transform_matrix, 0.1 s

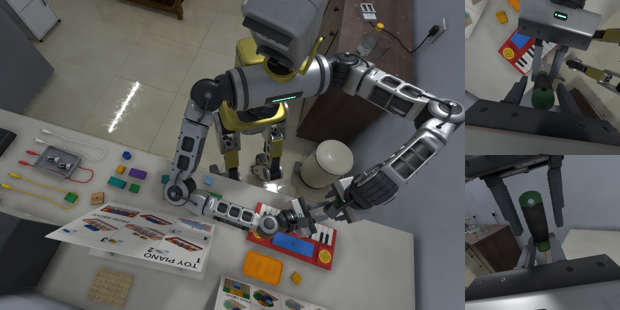R 438 75 210, 0 100 -6, 100 0 0, 26. L 438 79 247, 0 0 -100, -100 0 0, 58. Base. Camera 478 -294 937, -37 16 -92, 27 96 6
right matrix: 0.001 1.000 -0.003 0.438 0.057 0.003 0.998 0.075 0.998 -0.001 -0.057 0.210; gripper: 0.026
left matrix: -0.001 -1.000 0.002 0.438 -1.000 0.001 0.002 0.079 -0.002 -0.002 -1.000 0.247; gripper: 0.058
base: 0.000 0.000 0.000

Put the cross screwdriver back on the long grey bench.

right matrix: 0.001 1.000 -0.003 0.438 0.056 0.003 0.998 0.076 0.998 -0.001 -0.056 0.210; gripper: 0.017
left matrix: -0.001 -1.000 0.002 0.438 -1.000 0.001 0.002 0.079 -0.002 -0.002 -1.000 0.259
